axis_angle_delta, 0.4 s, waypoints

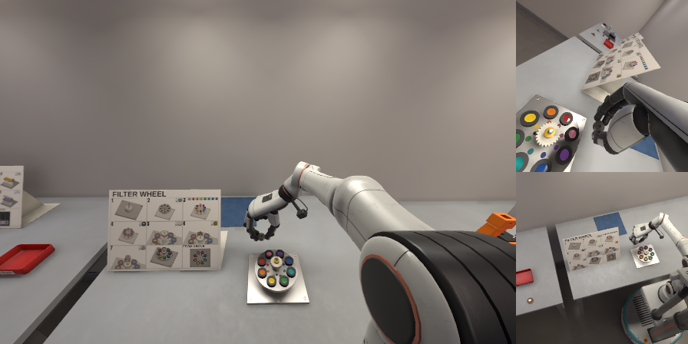R 506 127 105, 1 1 -100, 16 99 1, 20, tips 22 45 176, 34 86 178, 9 87 177, -15 61 79, -31 60 72. Base. Camera 32 154 629, 88 -2 -47, -3 -100 0

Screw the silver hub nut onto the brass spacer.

position: -1.9 -4.1 3.4; rotation: -0.01 0.03 1.00 26.4; gripper: 0.6; thumb: 0.2 1.7 -0.5; index: -0.2 -0.9 -0.3; middle: 0.0 -0.6 -0.2; ring: 0.0 0.0 0.0; little: 0.1 0.0 0.0
base: 0.0 0.0 0.0
